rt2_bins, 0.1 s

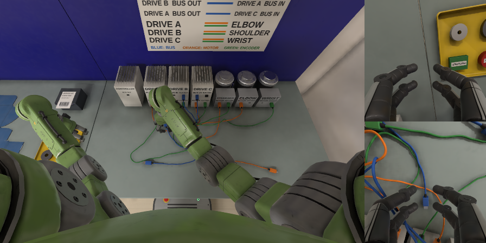R 459 81 915, 2 0 -100, -36 93 -1, 28, tips 19 -23 147, 18 22 146, -18 22 147, -18 -22 147. L 394 501 943, 2 -1 -100, 18 98 -1, 28, tips 19 22 146, 18 -22 146, -18 -23 147, -18 22 146. Base. Head 0 62. Camera 97 3 1650, 47 0 -88, 0 -100 0

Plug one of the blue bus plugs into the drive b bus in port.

0 130 129 118 128 128 128 198 128 128 128 128 128 128 128 128 128 128 128 128 128 128 128 128 128 128 199 128 128 128 128 128 128 128 128 128 128 128 128 128 128 128 128 128
